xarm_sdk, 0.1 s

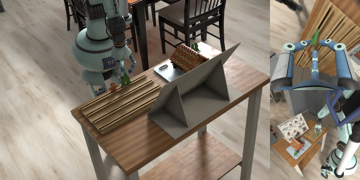R 381 -120 108, 0 0 -100, 100 -2 0, 32, tips 0 -24 147, 21 12 147, -21 12 147. Base. Camera 1593 -790 1080, -68 40 -62, 58 80 -12
arm.set_servo_cartesian([380.7, -120.5, 107.5, -179.9, -0.1, 89.0])
arm.set_gripper_position(190)
arm.move_thumb(0.0, -23.9, 146.9)
arm.move_index(20.6, 12.2, 146.7)
arm.move_middle(-20.6, 12.1, 146.5)
base.move(0.0, 0.0, 0.0)

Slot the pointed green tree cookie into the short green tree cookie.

arm.set_servo_cartesian([379.9, -121.1, 93.5, -180.0, 0.0, 88.9])
arm.move_thumb(0.0, -24.1, 146.9)
arm.move_index(20.7, 12.2, 146.6)
arm.move_middle(-20.3, 12.1, 146.7)
